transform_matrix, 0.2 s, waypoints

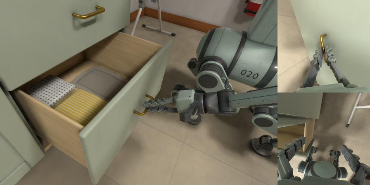R 551 73 344, 0 0 -100, 0 -100 0, 116. L 346 416 117, 86 12 -49, 49 1 87, 9. Camera 236 795 545, 28 -67 -68, -88 -47 10
right matrix: 1.000 -0.001 -0.001 0.551 -0.001 -1.000 0.000 0.073 -0.001 0.000 -1.000 0.344; gripper: 0.116
left matrix: -0.106 0.495 0.862 0.346 0.993 0.005 0.119 0.416 0.054 0.869 -0.492 0.117; gripper: 0.009

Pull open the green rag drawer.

right matrix: 1.000 -0.001 0.000 0.551 -0.001 -1.000 0.000 0.073 0.000 0.000 -1.000 0.345
left matrix: -0.106 0.500 0.859 0.310 0.993 0.001 0.122 0.415 0.060 0.866 -0.497 0.118; gripper: 0.000
